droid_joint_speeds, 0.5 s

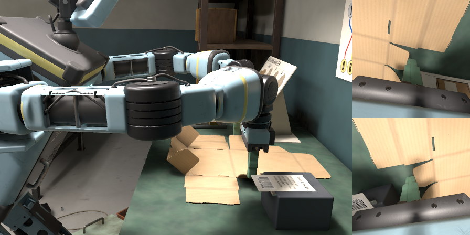R joints 125 25 -94 72 -86 90 -129, 616 -161 904, 0 -1 -100, 6 100 -1, 0. L joints 127 23 -97 66 96 -89 40, 635 172 905, 0 1 -100, 5 100 1, 0. Torso joints 356. Base. Camera 422 -941 1253, 1 97 -26, 100 0 1

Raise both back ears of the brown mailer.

[0.01, -0.04, 0.09, -0.03, 0.08, -0.03, 0.03, 1.00, 0.00, -0.04, 0.11, -0.04, 0.08, 0.00, 0.01, 1.00, 0.000, 0.000, 0.000, 0.000]
